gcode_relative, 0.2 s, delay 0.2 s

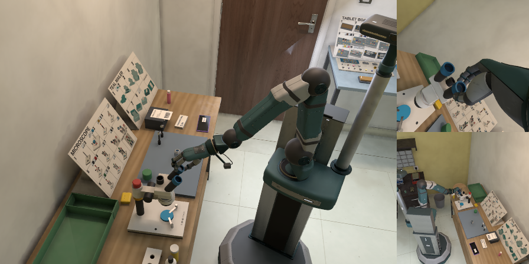R 373 -372 314, 21 -46 -87, 68 -57 46, 26, tips 14 26 124, 24 66 125, 6 67 125. Base. Camera 1155 125 1321, -66 -36 -66, -51 86 4

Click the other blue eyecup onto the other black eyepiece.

G91 G1 X-2.3 Y3.6 Z7.3 A0.0 B0.0 C0.0 S35.9
M100 (thumb) 0.0 -4.3 0.3
M100 (index) 0.0 5.0 0.1
M100 (middle) -0.1 4.9 0.2
